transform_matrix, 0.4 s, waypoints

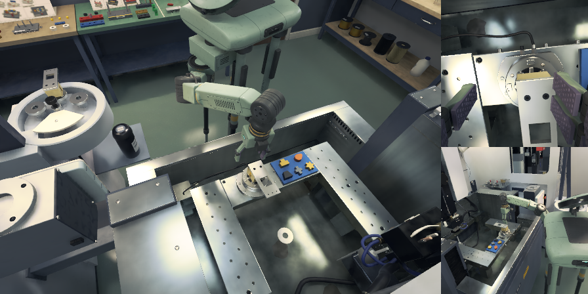R 416 530 172, 0 -8 -100, -92 40 -3, 78. Base. Camera 790 791 814, -40 -44 -80, -77 64 3
matrix: -0.403 -0.915 0.000 0.416 -0.913 0.401 -0.079 0.530 0.072 -0.032 -0.997 0.172; gripper: 0.078
base: 0.000 0.000 0.000

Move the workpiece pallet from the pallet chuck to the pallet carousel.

matrix: -0.308 -0.951 -0.014 0.411 -0.949 0.308 -0.066 0.561 0.067 -0.007 -0.998 0.152
